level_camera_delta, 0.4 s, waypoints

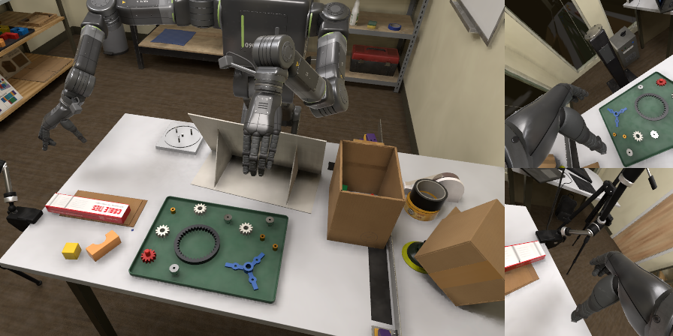R -599 734 911, 0 100 0, -94 0 -34, 90, tips 15 -12 123, 19 106 124, 4 80 121, -13 88 122, -27 95 106. L 15 520 622, 0 100 0, 21 0 98, 96, tips 15 12 123, 21 -106 124, 4 -106 125, -13 -107 122, -28 -104 102. Base. Camera 871, 1 67 74, 100 -2 0

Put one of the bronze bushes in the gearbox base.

R500500501500500500482t500500500i496500500m502464457r503451448l506443456 L500500500500500499500
